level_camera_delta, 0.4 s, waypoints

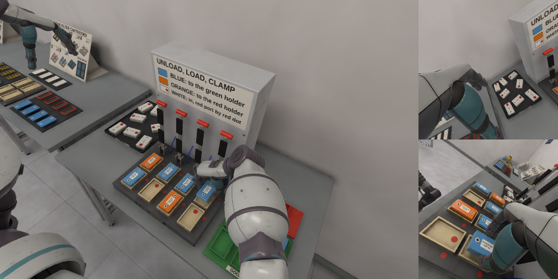R 33 722 460, 0 100 -1, -83 0 55, 45, tips 22 25 153, 30 90 155, 6 90 155. L -517 354 727, 0 100 0, -54 0 -84, 119, tips 21 14 152, 30 -130 154, 6 -130 154. Base. Camera 795, 4 70 71, 100 -6 0

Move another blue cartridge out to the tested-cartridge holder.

R620505424500500500486t502517497i500488498m500494499 L500500500 B500500500
